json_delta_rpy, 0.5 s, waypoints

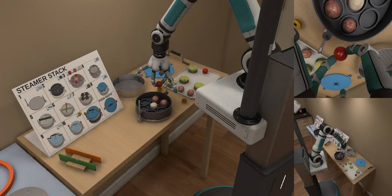R 484 161 977, 7 0 -100, 99 12 7, 158, tips 0 -119 127, 20 -5 147, 67 93 131, -67 93 131, -21 -7 148. Base. Camera -522 874 1763, 68 -44 -58, -55 -83 -2

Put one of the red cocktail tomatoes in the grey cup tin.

{"arm": {"position": {"x": -13.1, "y": 78.5, "z": -25.0}, "rotation": {"roll": 0.2, "pitch": 0.2, "yaw": 17.9}, "thumb": {"thumb_x": 0.0, "thumb_y": 0.0, "thumb_z": 0.5}, "index": {"index_x": -10.1, "index_y": 0.7, "index_z": -4.8}, "middle": {"middle_x": 1.3, "middle_y": 1.4, "middle_z": -1.7}, "ring": {"ring_x": -1.5, "ring_y": 1.2, "ring_z": -1.4}, "little": {"little_x": 9.9, "little_y": 1.6, "little_z": -4.0}}, "base": {"forward": -0.1, "left": 0.1, "turn_left": 0.0}}
